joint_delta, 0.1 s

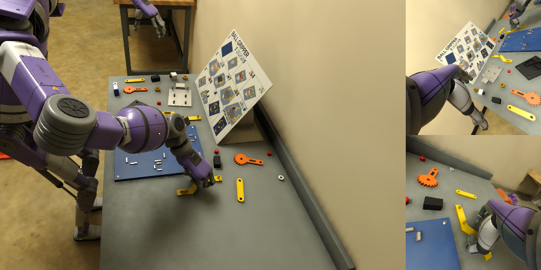R joints 95 65 -106 98 36 -62 101, 500 -402 858, 0 0 -100, 71 -70 0, 17, tips 17 25 107, 17 69 107, 6 44 75, -10 40 66. L joints 113 87 -90 132 83 -55 13, 395 245 1058, 0 0 -100, -82 57 0, 96, tips 15 12 123, 21 -106 124, 4 -106 125, -13 -107 122. Torso joints 476. Base. Camera 341 -889 1575, 22 68 -70, 97 -21 10

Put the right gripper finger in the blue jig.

R483487500484489507517500t500500500i500500500m500500501r500500500 B500500500
